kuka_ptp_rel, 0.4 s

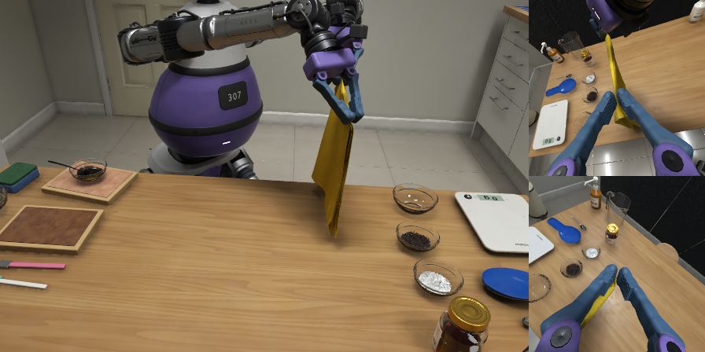R joints 106 10 -90 33 66 -65 -140, 812 -228 1057, 74 -17 -65, -23 -97 0, 2. L joints 105 6 -86 61 -91 50 15, 675 -94 1059, 57 -58 -59, -71 -70 0, 3. Torso joints 82. Camera 1231 -802 1356, -64 56 -53, 65 76 2

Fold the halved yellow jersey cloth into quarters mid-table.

R: PTP_REL {A1 0.05, A2 -0.13, A3 0.09, A4 -0.38, A5 0.06, A6 0.01, A7 -0.30}
R: GRIP(4.6)
L: PTP_REL {A1 -0.04, A2 0.01, A3 0.01, A4 -0.03, A5 0.01, A6 -0.03, A7 -0.05}
L: GRIP(5.4)
